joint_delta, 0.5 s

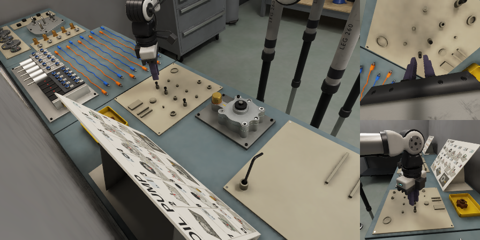R joints 73 93 -90 109 -87 89 -114, 691 -152 64, 0 0 -100, 50 87 0, 18. Torso joints 577. Base. Camera 923 521 527, -28 -65 -71, -85 51 -13

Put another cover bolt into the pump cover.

R499487481494481486491500
